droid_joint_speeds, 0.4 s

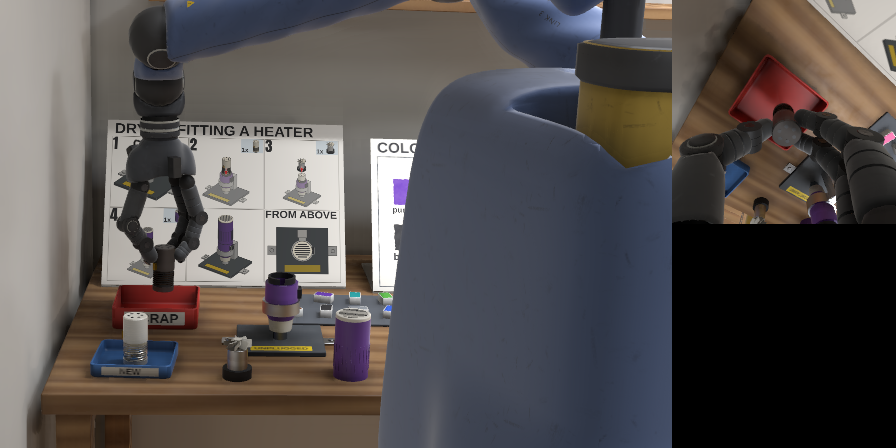R joints 119 -15 -125 66 -62 43 -117, 826 274 112, -1 -2 -100, 32 -95 2, 21, tips 0 -23 175, 15 21 177, -15 22 177. Torso joints 529. Camera -845 617 584, 91 -34 -24, -34 -94 4

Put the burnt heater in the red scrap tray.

[-0.17, -0.01, 0.06, -0.08, -0.08, -0.15, 0.00, 0.96, 0.000, 0.000, 0.000, 0.000, 0.000, 0.000, 0.000, 0.000, 0.000, 0.002]
